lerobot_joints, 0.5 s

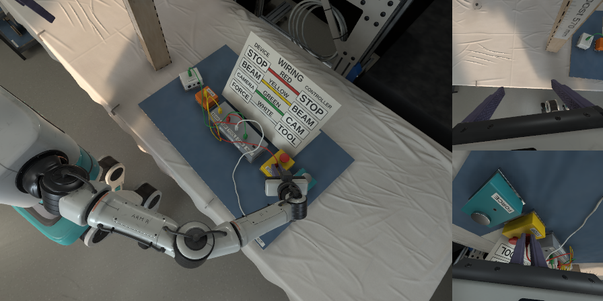R joints 55 80 -76 51 -37 60 94, 484 -607 83, 53 38 -76, -58 82 0, 13. L joints 116 72 -80 116 -79 105 -134, 407 337 364, 29 0 -96, 0 -100 0, 128. Torso joints 313. Base. Camera 153 -604 976, 30 20 -93, 56 -83 0
{"right_j1.pos": 54.7, "right_j2.pos": 79.5, "right_j3.pos": -76.2, "right_j4.pos": 50.8, "right_j5.pos": -37.2, "right_j6.pos": 59.6, "right_j7.pos": 94.1, "right_grip.pos": 10, "left_j1.pos": 115.8, "left_j2.pos": 72.1, "left_j3.pos": -80.0, "left_j4.pos": 116.4, "left_j5.pos": -79.2, "left_j6.pos": 105.1, "left_j7.pos": -134.0, "left_grip.pos": 100, "t1.pos": 313.0, "forward.pos": 0.0, "left.pos": 0.0, "turn_left.pos": 0.0}

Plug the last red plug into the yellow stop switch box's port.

{"right_j1.pos": 54.6, "right_j2.pos": 79.2, "right_j3.pos": -76.3, "right_j4.pos": 50.4, "right_j5.pos": -37.4, "right_j6.pos": 59.7, "right_j7.pos": 93.9, "right_grip.pos": 20, "left_j1.pos": 115.8, "left_j2.pos": 72.0, "left_j3.pos": -79.9, "left_j4.pos": 116.4, "left_j5.pos": -79.1, "left_j6.pos": 105.2, "left_j7.pos": -134.0, "left_grip.pos": 100, "t1.pos": 313.0, "forward.pos": -0.2, "left.pos": 0.0, "turn_left.pos": 0.0}
